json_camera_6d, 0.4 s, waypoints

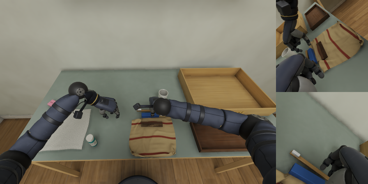R 80 108 686, 0 66 75, -1 -75 66, 22, tips 15 21 124, 15 73 125, 6 43 74, -10 40 66, -22 39 60. L -138 131 626, 2 66 75, -100 3 0, 22, tips 15 -21 125, 15 -73 126, 7 -44 74, -10 -40 66, -21 -39 60. Base. Head 0 49. Camera 674, 0 -66 -75
{"right": {"position": [0.080, 0.108, 0.686], "rotation": [-1.000, 0.004, -0.009, -0.009, -0.751, 0.660], "gripper": 0.022, "thumb": [0.015, 0.021, 0.124], "index": [0.015, 0.073, 0.125], "middle": [0.006, 0.043, 0.074], "ring": [-0.010, 0.040, 0.066], "little": [-0.022, 0.039, 0.060]}, "left": {"position": [-0.138, 0.131, 0.626], "rotation": [0.022, 0.750, -0.661, -1.000, 0.027, -0.002], "gripper": 0.022, "thumb": [0.015, -0.021, 0.125], "index": [0.015, -0.073, 0.126], "middle": [0.007, -0.044, 0.074], "ring": [-0.010, -0.040, 0.066], "little": [-0.021, -0.039, 0.060]}, "base": [0.000, 0.000, 0.000], "head": [-0.001, 0.850]}

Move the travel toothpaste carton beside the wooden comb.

{"right": {"position": [0.080, 0.109, 0.686], "rotation": [-1.000, 0.006, -0.011, -0.012, -0.750, 0.661], "gripper": 0.053, "thumb": [0.015, -0.005, 0.125], "index": [0.015, 0.097, 0.126], "middle": [0.006, 0.043, 0.074], "ring": [-0.010, 0.040, 0.066], "little": [-0.021, 0.039, 0.060]}, "left": {"position": [-0.138, 0.131, 0.626], "rotation": [0.022, 0.751, -0.660, -1.000, 0.027, -0.003], "gripper": 0.022, "thumb": [0.015, -0.022, 0.125], "index": [0.015, -0.073, 0.126], "middle": [0.007, -0.044, 0.073], "ring": [-0.010, -0.040, 0.066], "little": [-0.021, -0.039, 0.060]}, "base": [0.000, 0.000, 0.001], "head": [0.000, 0.850]}
